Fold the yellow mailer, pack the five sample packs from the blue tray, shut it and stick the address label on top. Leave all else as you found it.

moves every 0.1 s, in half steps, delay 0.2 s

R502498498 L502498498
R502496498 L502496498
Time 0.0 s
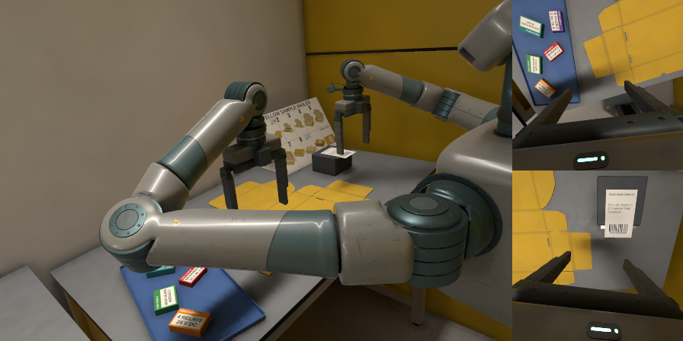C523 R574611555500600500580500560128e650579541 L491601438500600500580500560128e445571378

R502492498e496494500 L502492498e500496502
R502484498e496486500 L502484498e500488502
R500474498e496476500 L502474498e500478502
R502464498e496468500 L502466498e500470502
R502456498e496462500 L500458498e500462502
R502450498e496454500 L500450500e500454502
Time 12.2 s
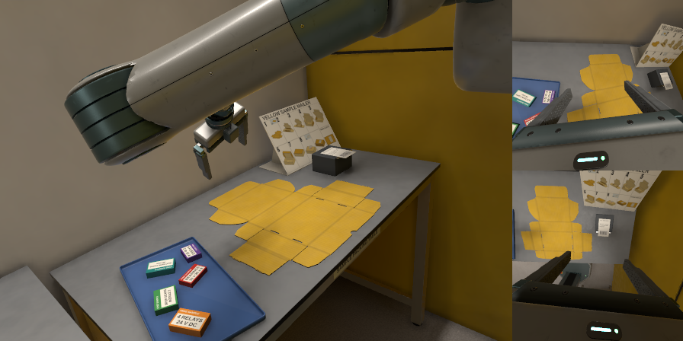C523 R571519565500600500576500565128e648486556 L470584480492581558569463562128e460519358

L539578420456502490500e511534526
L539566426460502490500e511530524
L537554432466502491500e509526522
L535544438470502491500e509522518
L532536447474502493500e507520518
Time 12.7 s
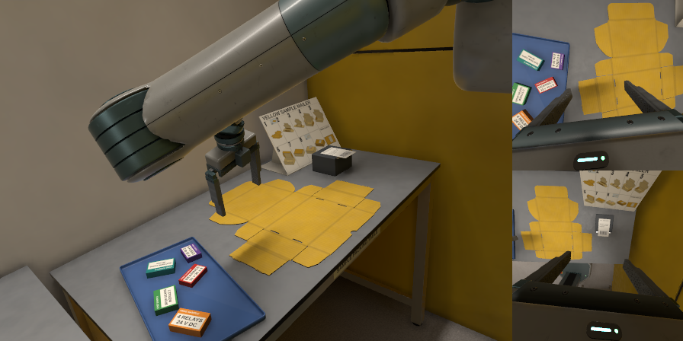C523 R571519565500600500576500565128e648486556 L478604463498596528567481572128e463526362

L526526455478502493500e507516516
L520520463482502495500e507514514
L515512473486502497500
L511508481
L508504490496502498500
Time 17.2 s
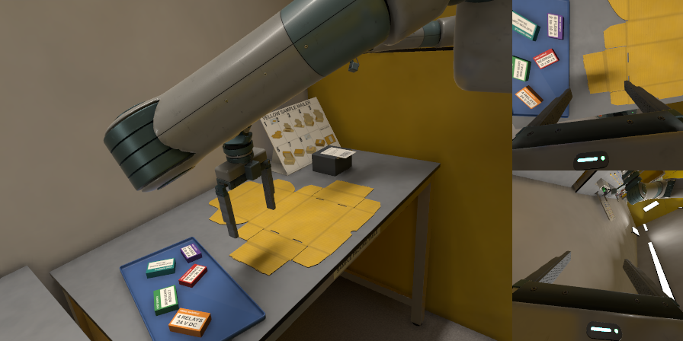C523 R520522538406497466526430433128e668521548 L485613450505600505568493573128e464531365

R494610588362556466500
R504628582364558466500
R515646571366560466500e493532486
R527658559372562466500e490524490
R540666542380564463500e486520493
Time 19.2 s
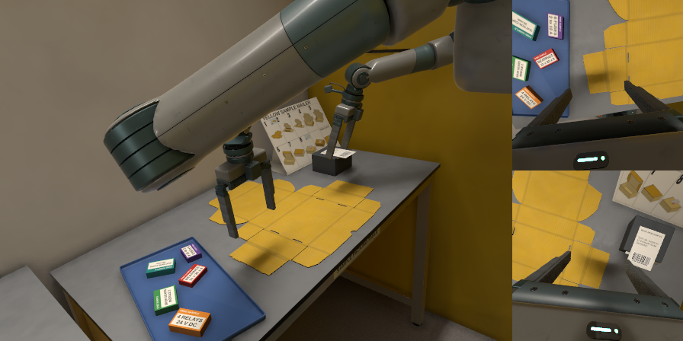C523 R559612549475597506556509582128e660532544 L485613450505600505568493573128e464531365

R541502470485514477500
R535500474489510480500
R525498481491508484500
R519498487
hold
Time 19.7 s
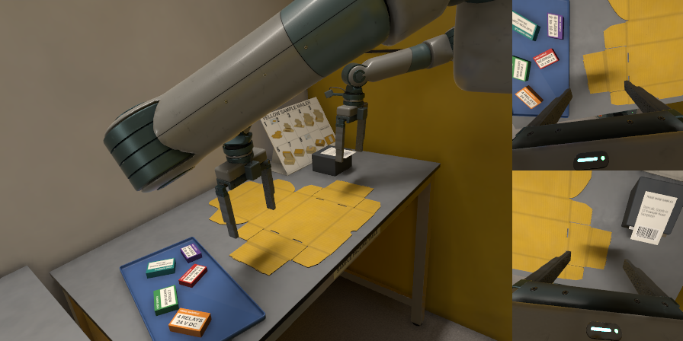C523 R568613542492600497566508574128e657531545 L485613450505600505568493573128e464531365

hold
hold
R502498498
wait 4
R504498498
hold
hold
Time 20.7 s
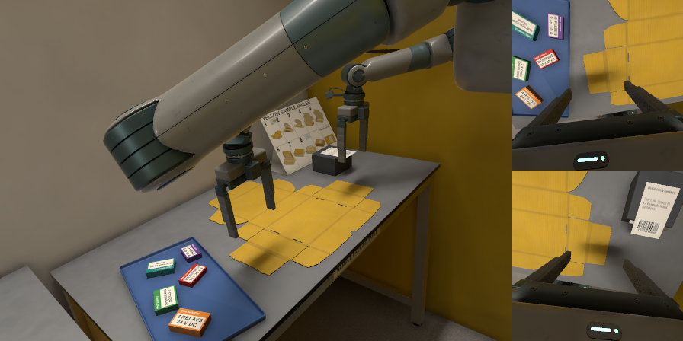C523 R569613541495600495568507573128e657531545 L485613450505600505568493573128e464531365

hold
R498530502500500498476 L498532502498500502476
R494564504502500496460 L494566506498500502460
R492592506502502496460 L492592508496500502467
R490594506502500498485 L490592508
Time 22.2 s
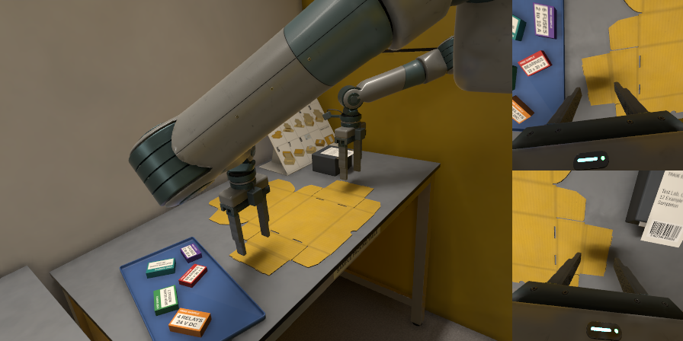C523 R568632542497600496568505573080e651538541 L483632452503600503568496573080e469539369

R498550494 L504550502
R500538496 L504536502
R496520494 L506520506
R491508488 L512508509
R487502483 L517502515
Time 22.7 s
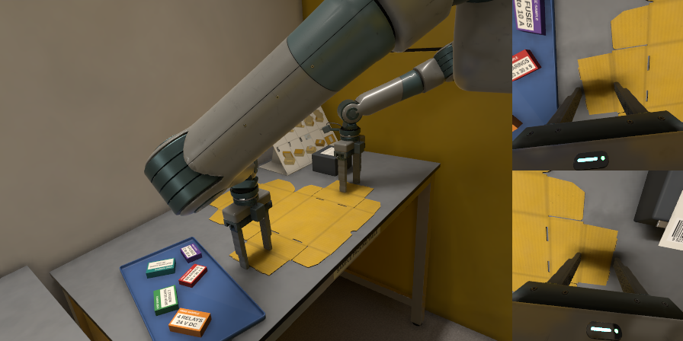C523 R567643542497600496568505573080e648543537 L484643453503600503568496573080e472544372

R483502479 L521500519502500498500
R485500481
R487496483 L513496511
R487484483 L515484511e494494510
R485466481 L517466513
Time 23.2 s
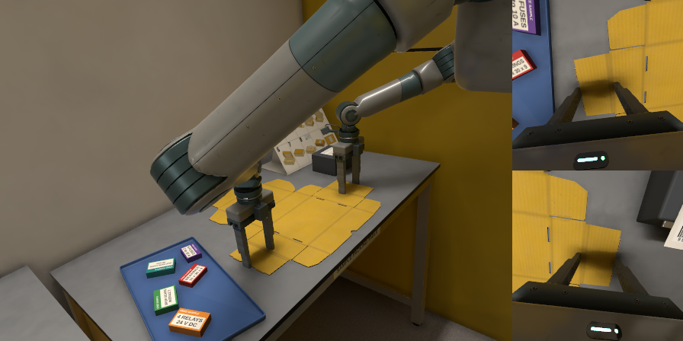C523 R566643540498600498568503573081e646544537 L485643454502600502568497573081e473545374

R481450477 L521450519
R477444471 L527444525
R477458471 L527456523
R481476475 L523474521
hold
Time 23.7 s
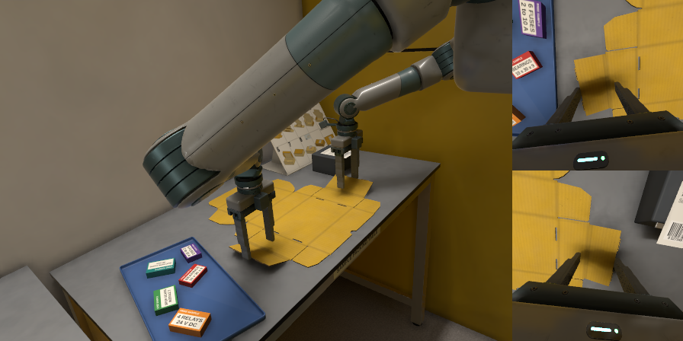C523 R564635539499600499569501573082e646542538 L486635455501600501568499573083e471543375

hold
hold
hold
R508514506e510498502 L494514490
R527528525 L477528471
R529546527 L475546467
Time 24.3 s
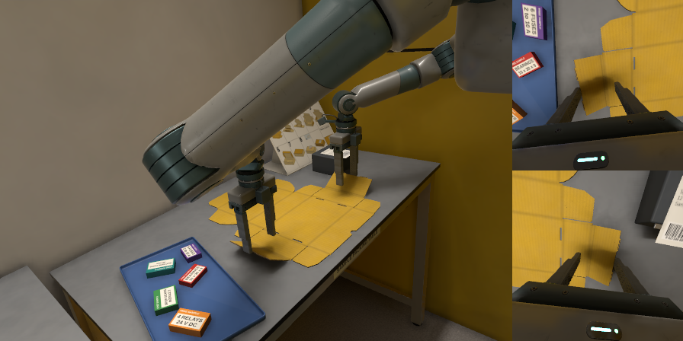C523 R564633538500600499569501573082e645541539 L487633456500600501568499573083e471542376

R521552517 L483552477
R504538498 L502540496
R489520486 L515520511
R485500483 L517500517
R487488485 L515486515
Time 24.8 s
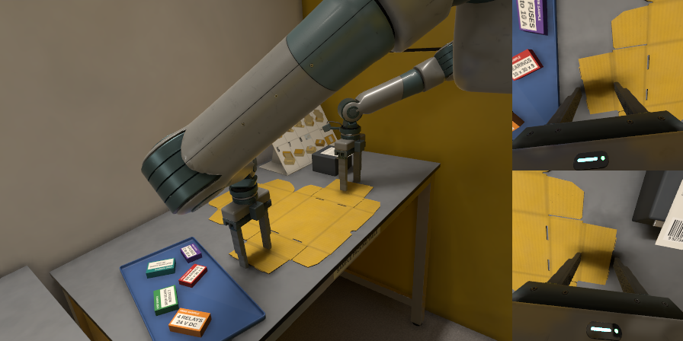C523 R567642542498600496568504573080e648543538 L484642452503600503568496573080e472544371

R489472486 L513472511
R483460481 L519460517
R475446469 L529446527
R462440456 L540440540
R447440440 L554440556e498492548
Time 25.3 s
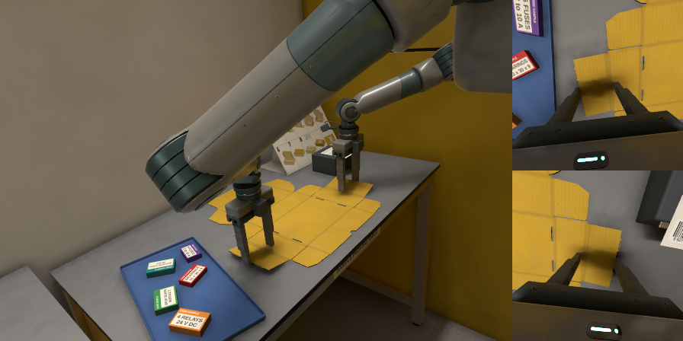C523 R565639540498600497568503573081e647543538 L486639454502600502568497573082e472544373

R439452433 L563450565
R452472446 L552472554
R481486479 L523486523
R515494511e512490509 L491494486
R542500538 L466498457
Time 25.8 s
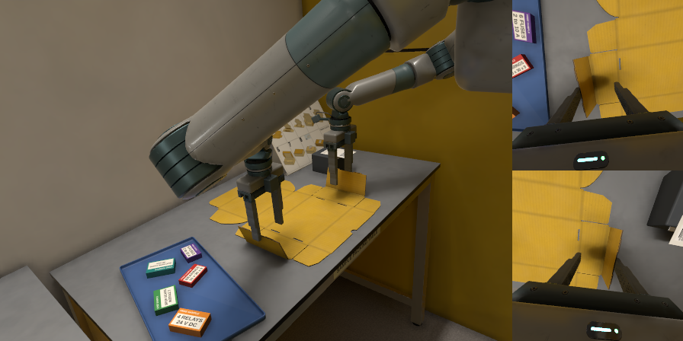C523 R556628530498600497568503573080e640541538 L494628464502600502568497573081e472542382

R558502555 L449502438
R555502564500500500486 L439502443502500500481
R519496567500500500500 L427494485
R473488569498500500488 L418488540500500498479
R433486559498500502500 L426486591502500498500e500488586
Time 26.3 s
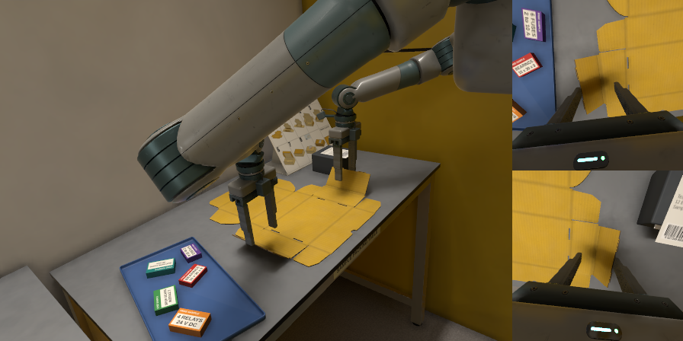C523 R563628538497600497568504573066e647539540 L488628457503600503568496573069e469540374

R412488548498500502489 L445494619502500498493e511496612
R401492530 L473518619e525510619
R403498514500500502497 L492540602502500500500
R414520500 L503538566
R432542491 L505522532
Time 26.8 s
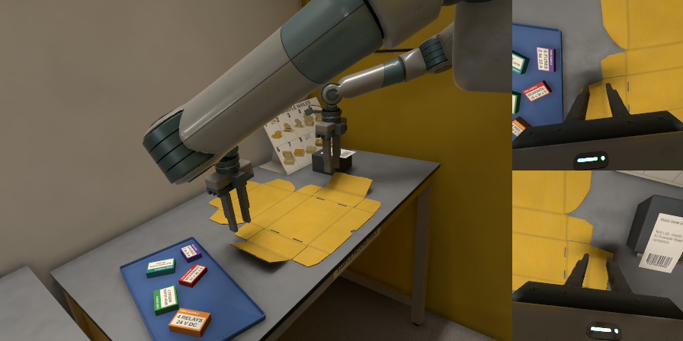C523 R551627550497600494568506573043e635537540 L474628473505600504568494573041e470538388

R458538490
R480522493
hold
hold
hold
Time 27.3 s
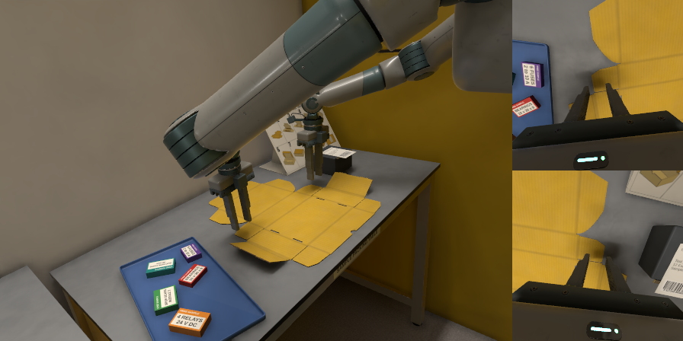C523 R537632549496600494568507573040e619539534 L474633482505600505568493573041e474541397

hold
hold
R502528498 L502528502
R502556500 L504556504
R502564498 L504564504
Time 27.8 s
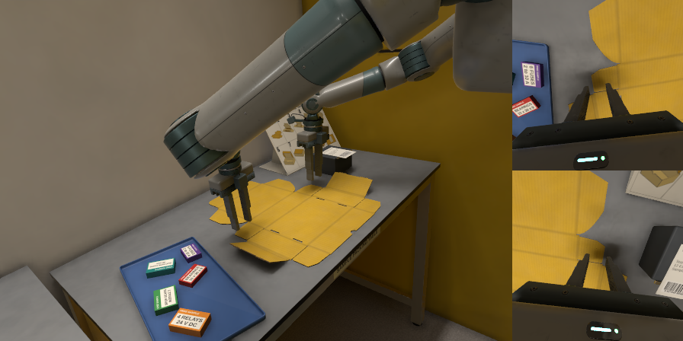C523 R537633550496600495568506573040e619539534 L474633482505600505568493573041e474541397

R500546500 L504548504
R496524494 L506524506
R493508486500500502500 L512508509
R487502481 L519502515
R485500479e480498493 L523502519
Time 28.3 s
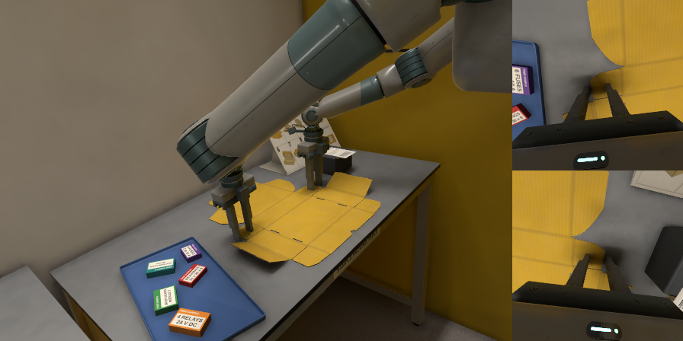C523 R537643550496600495568506573040e615543529 L474643483505600504568494573041e478545400

R487500483e480496495 L521500517
R489496484e486496499 L517496513
R487482485 L517482513
R485466481 L519466515
R481448477 L523450521
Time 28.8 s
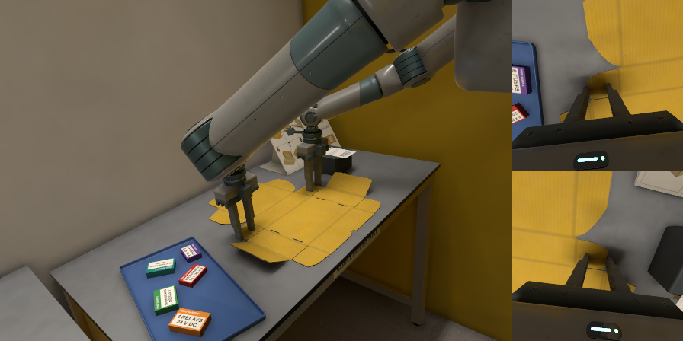C523 R536643548497600496568505573041e614543529 L475643484503600503568495573042e479546402

R477442471 L529442525
R477454471 L529454525
R481474475 L525474521
L521492517
hold
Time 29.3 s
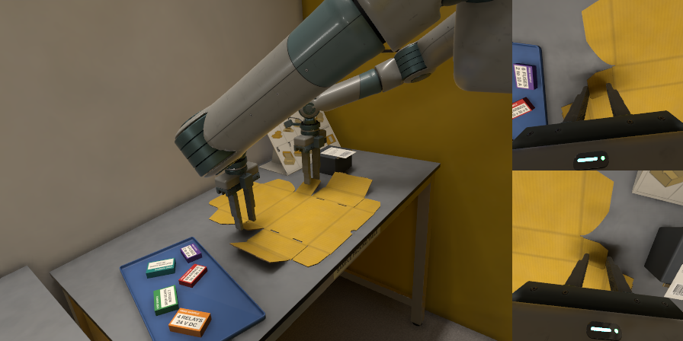C523 R534634547497600497568504573042e615539532 L477634486502600503568496573043e476543402

R489502484
hold
hold
R510516508 L496516490e495502486
R527530525 L479530471e493504472
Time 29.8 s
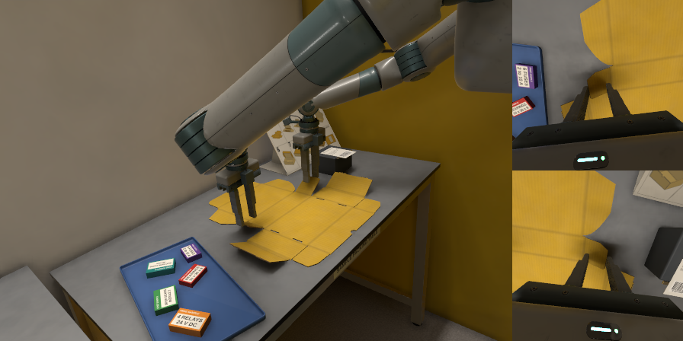C523 R534633546497600497568504573042e615539532 L477633486502600503568497573043e476542403

R531550529 L475550467
R523552519 L483552477
R504540498 L502540496
R489518484 L516518509
R485500483 L517498515
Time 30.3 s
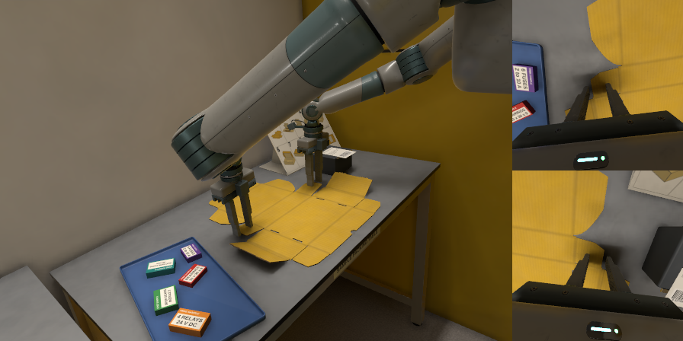C523 R537640550496600494568507573040e617542532 L474640483504600504568494573041e476544399

R487486485 L517486513
R489472484 L515474513
R485458479 L519460519
R477448471 L527448529
R466444459 L538442538
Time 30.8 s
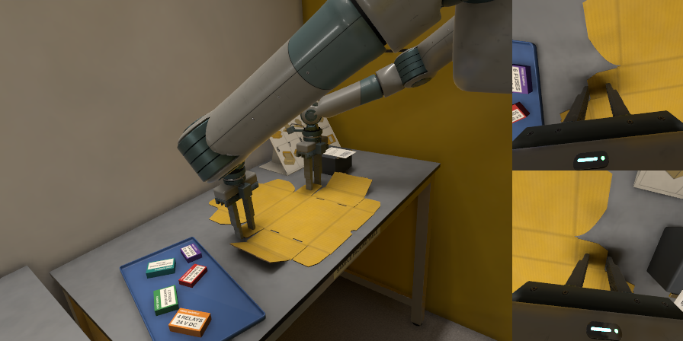C523 R536641548496600495568506573041e615543530 L476641484504600504568494573042e478545401

R454444448494500504500 L550442550506500496500
R443452436490500508500e472486495 L561450561510500492500
R439466433483500517500 L565466567517500483500
R441474437475500523500 L561474565525500477500
R443490434469500529500 L563490561531500473500e512520493
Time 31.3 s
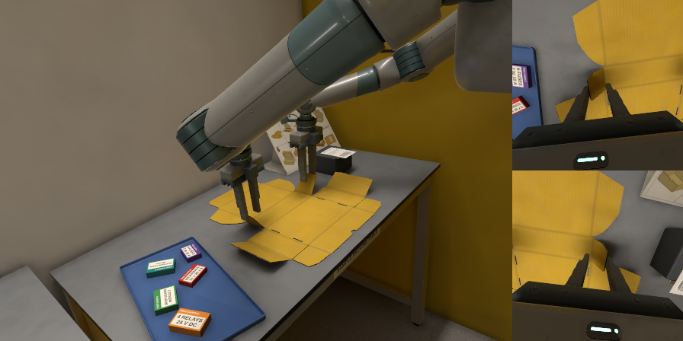C523 R529630541496600495568507573040e613539532 L482630491504600505568494573041e477542405

R449508436467500529500 L559508557535500470500
R456530444469500529500 L548530550533500471500
R462544456471500527500 L540546542531500473500
R473556467475500523500 L527556531525500479500
R483556479481502519500 L521556519521500483500
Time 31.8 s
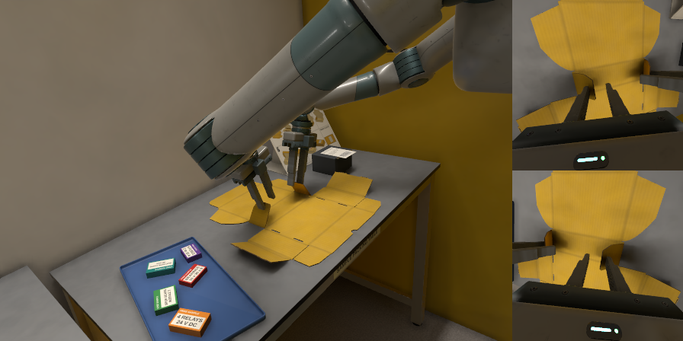C523 R517629528478594475565534569040e613544528 L494629504523594524564467569041e480546404

R491538488 L512538509
R502514496 L504514500
R500504498500500500500 L502496498498500502500
hold
hold
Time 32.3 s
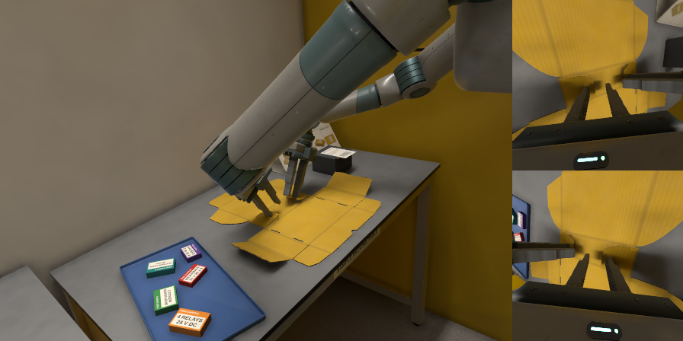C523 R513636524468588465560548564040e612550523 L498637508534587536559451563040e485553403

hold
hold
R515472511510500494500 L491472484490500508500
R525446523519500487500 L483446473483500517500
R531422531525500481500 L475422467477500523500
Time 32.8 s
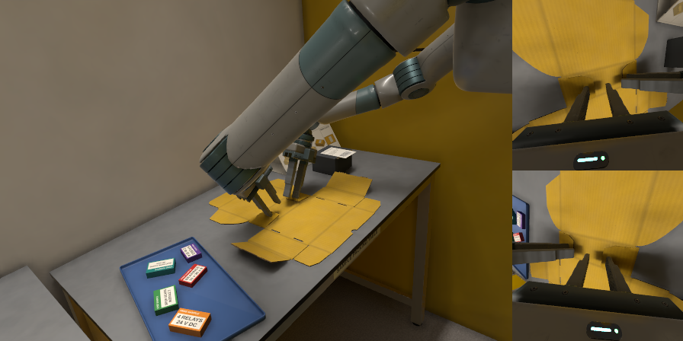C523 R513637524468588464560548564040e611550522 L498637508533588535560452564040e485553403

R531418529527500477500 L477420467473500525500
R527418525527500475500 L477418471473500525500
R529424517527496477500 L479424475473504525515
R544448488523476483500 L489446486481528521500
R560472453520452489500e515476521 L504472496487554519516
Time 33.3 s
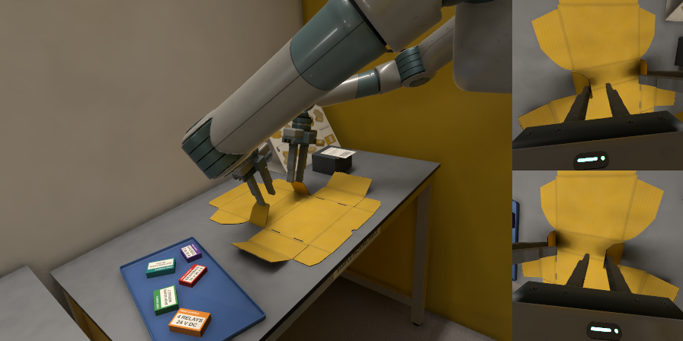C523 R518623530480596480566528570040e615541531 L493624502519596521566472570041e478544404

R575490429518434491500 L512492503493574514500
R581496418516426493500 L514498505495580514516
R580500416514424493500 L514500507497582512500e508474548
R578502416514424493500 L512502507497582512516
R572508415514424493500 L510502510497584512500
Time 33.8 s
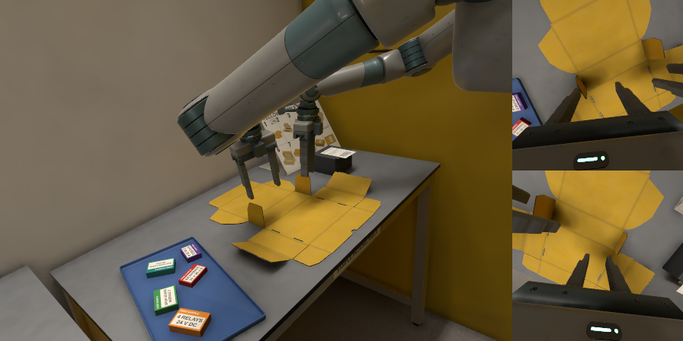C523 R530617521493599492541510591040e619536536 L493617502510599507590488543087e477537413

R568514413514424495500 L512504509497584512513
R562524409510424498500 L517508517499582512500
R556532405508424500500 L525516527498580510506
R548542404506424502500e489516486 L538532550500572508500
R542548402506424502500 L555550570500566504506
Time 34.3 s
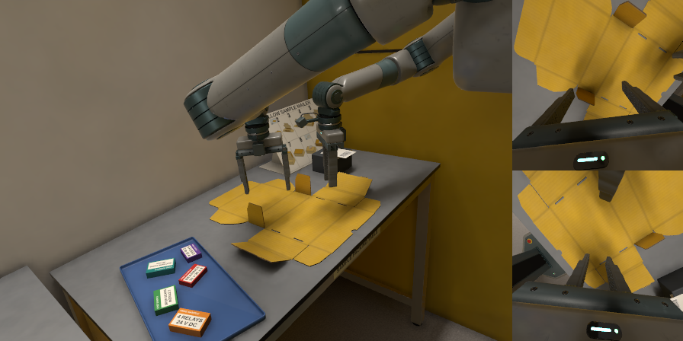C523 R545619503498600501486499599040e623537537 L496619504503600501599497483116e479532421

R540552404506424502500 L566564581500560502500
R538550408506428502500 L564572581500554502500
R527536433504448502500 L547580558502538502500
L527584531
L508572510
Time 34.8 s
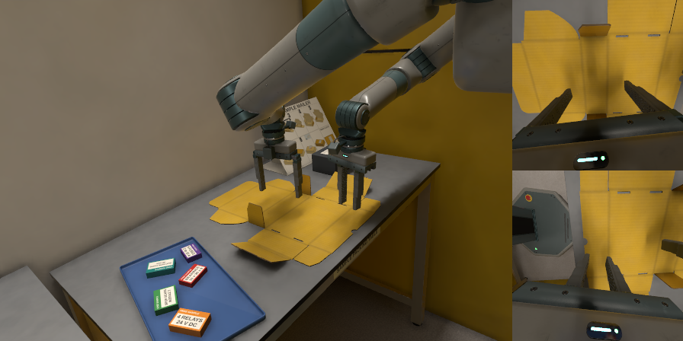C523 R554629483496600504436494576040e620541533 L506629518501600499579499438128e495535438

L502554500
L500538498
L502530496
L502530494
L502530494500500500500
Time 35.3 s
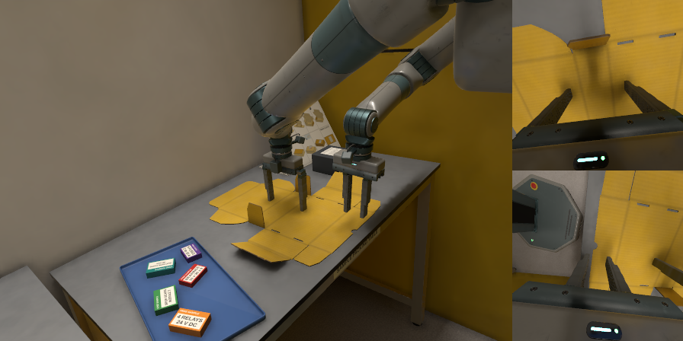C523 R556632479495600505427493568040e619543531 L509642522500600500573500432128e507541444

hold
hold
L502530494
hold
hold
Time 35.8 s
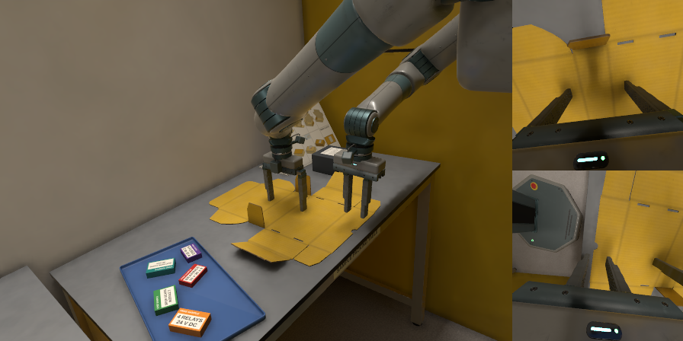C523 R556632479495600505427493568040e619543531 L509643522500600500573500432128e508541445

hold
R498500502
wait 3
R496534506500498500500
R494566508
R496574508500498500500 L504530494
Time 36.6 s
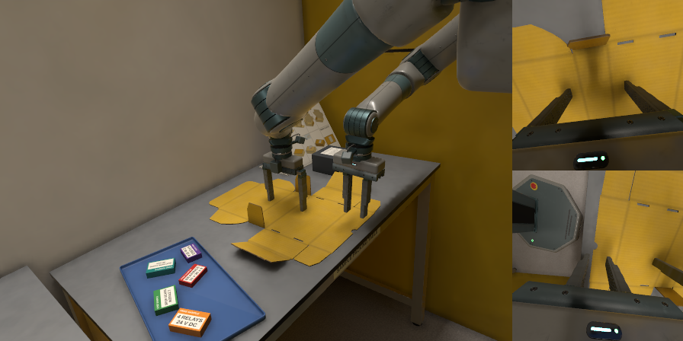C523 R556632479495600505427493568040e619543531 L509643522500600500573500432128e508541445

R496552506 L504530492
R494526508 L508530490
R488510511
R483502517 L509530488
R477502521 Le508510500
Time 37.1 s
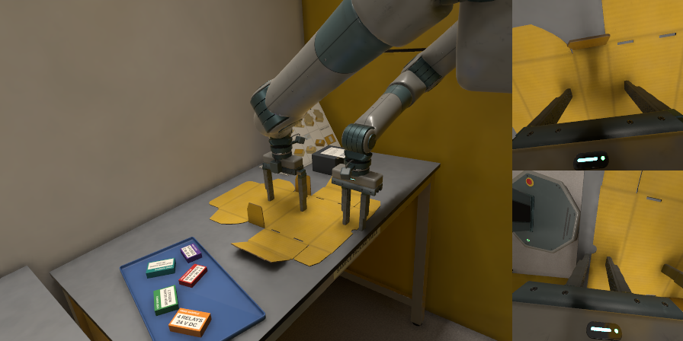C523 R555643480495600504426494567040e619547528 L509642522500600500573500432128e508541445

R481500517
R481496517
R481484519e492484510
R479468519
R475452523
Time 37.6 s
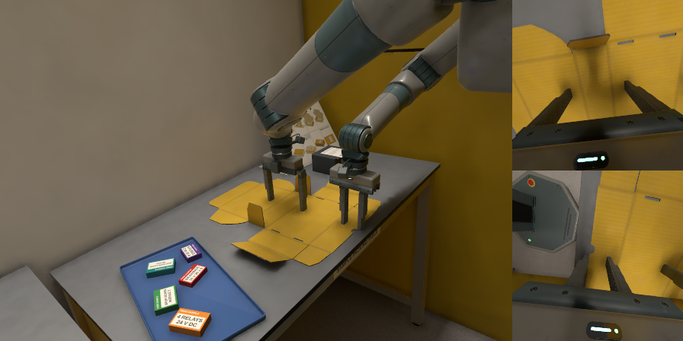C523 R554643481496600503426495567042e619547528 L509642523500600500573500432128e508540446

R471446527 L509530488
R471456527
R477474521506500506506
R500500502
R521520483
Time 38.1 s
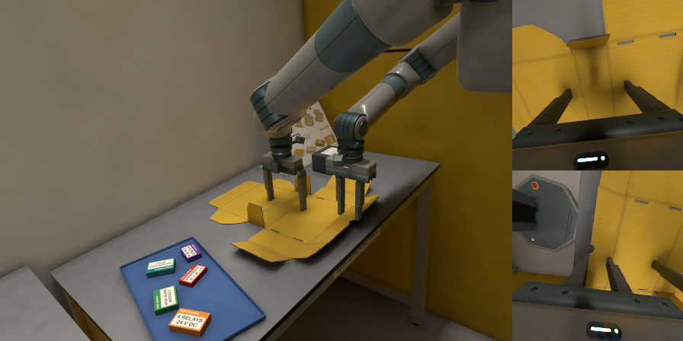C523 R552635482497600502426497567043e617542531 L509642523500600500573500432128e508540446

R525542479504500506500
R521552481500500502514
R502542498
R488522511500500500486
R483500515
